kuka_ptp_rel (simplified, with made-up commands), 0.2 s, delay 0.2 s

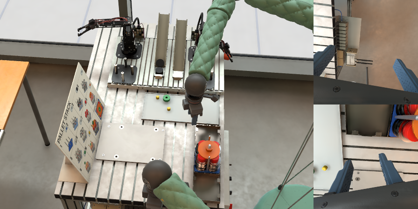R joints 87 32 -105 114 80 -75 60, 651 -26 121, 0 0 -100, -39 92 0, 49. L joints 66 71 -62 110 84 -97 36, 698 482 277, 0 0 -100, 0 100 0, 110. Torso joints 783. Base. Camera 566 1105 1601, 13 -61 -78, -98 -20 0

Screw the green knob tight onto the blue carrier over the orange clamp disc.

R: PTP_REL {A1 -0.54, A2 2.17, A3 -0.53, A4 -3.01, A5 0.08, A6 1.20, A7 -10.60}
